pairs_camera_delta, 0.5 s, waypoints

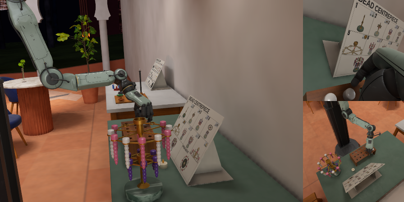R -39 101 1526, 7 97 22, 82 7 -57, 22, tips 19 27 149, 20 85 150, 8 52 89, -13 49 79. Camera 594, -5 -97 -23

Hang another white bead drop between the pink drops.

position x=+1 y=+3 z=+0 rotation rx=+0.1 ry=+0.0 rz=-0.1 grip=-5 thumb thumb_x=+0 thumb_y=+3 thumb_z=+0 index index_x=+0 index_y=-2 index_z=+0 middle middle_x=+0 middle_y=+0 middle_z=-1 ring ring_x=+0 ring_y=+0 ring_z=+0
